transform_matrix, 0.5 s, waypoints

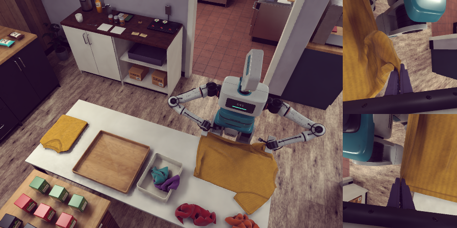R 189 -200 59, -42 -1 -91, 91 -1 -42, 3. L 141 295 72, -58 1 -82, -82 0 58, 3. Base. Camera 1392 -44 1721, -59 -23 -77, -36 93 -1
right matrix: 0.002 0.908 -0.420 0.189 1.000 -0.006 -0.007 -0.200 -0.008 -0.420 -0.908 0.059; gripper: 0.003
left matrix: -0.007 -0.816 -0.579 0.141 -1.000 0.005 0.005 0.295 -0.002 0.579 -0.816 0.072; gripper: 0.003
base: 0.000 0.000 0.000

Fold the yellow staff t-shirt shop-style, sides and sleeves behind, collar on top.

right matrix: 0.004 0.908 -0.418 0.222 1.000 -0.006 -0.003 -0.196 -0.006 -0.418 -0.908 0.062; gripper: 0.000
left matrix: -0.008 -0.826 -0.563 0.215 -1.000 0.005 0.006 0.297 -0.002 0.563 -0.827 0.072; gripper: 0.000
